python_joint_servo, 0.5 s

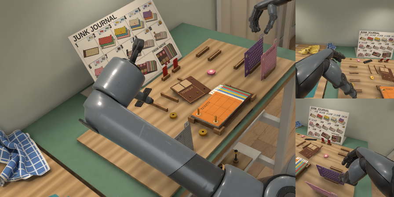R joints 61 127 -77 127 -57 28 -158, 451 -295 954, 2 47 -88, 98 -19 -8, 29, tips 17 24 123, 26 69 125, 6 70 124, -15 70 121. L joints 30 74 6 77 -84 84 -158, 573 376 1088, -2 -61 -79, -99 -12 12, 96, tips 17 13 122, 29 -106 123, 6 -107 125, -18 -107 121. Torso joints 554. Base. Camera 127 866 1581, 49 -63 -61, -84 -52 -14
right.servo_j([1.063, 2.219, -1.347, 2.208, -1.001, 0.491, -2.760])
right.gripper.move(0.029)
right.move_thumb(0.017, 0.024, 0.123)
right.move_index(0.026, 0.069, 0.125)
right.move_middle(0.006, 0.070, 0.124)
right.move_ring(-0.015, 0.070, 0.121)
left.servo_j([0.528, 1.289, 0.101, 1.348, -1.464, 1.470, -2.755])
left.gripper.move(0.096)
left.move_thumb(0.017, 0.013, 0.122)
left.move_index(0.029, -0.106, 0.123)
left.move_middle(0.006, -0.107, 0.125)
left.move_ring(-0.018, -0.107, 0.121)
torso.move(0.554)
base.move(0.000, 0.000, 0.000)

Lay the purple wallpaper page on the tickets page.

right.servo_j([0.986, 2.153, -1.360, 2.223, -1.115, 0.375, -2.686])
right.gripper.move(0.021)
right.move_thumb(0.017, 0.030, 0.122)
right.move_index(0.025, 0.064, 0.124)
right.move_middle(0.006, 0.067, 0.124)
right.move_ring(-0.014, 0.067, 0.121)
left.servo_j([0.527, 1.290, 0.101, 1.349, -1.464, 1.470, -2.754])
